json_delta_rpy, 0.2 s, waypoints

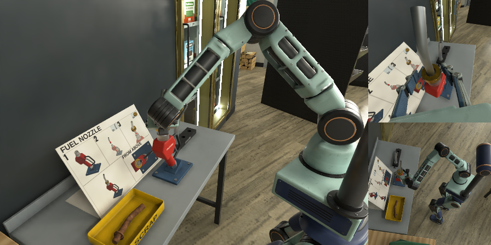R 521 277 284, 70 -43 -57, -52 -85 0, 73. Camera -152 719 720, 68 -56 -47, -64 -77 0

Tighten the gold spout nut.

{"arm": {"position": {"x": -0.9, "y": -4.6, "z": -1.0}, "rotation": {"roll": 0.1, "pitch": 0.7, "yaw": 24.0}}}
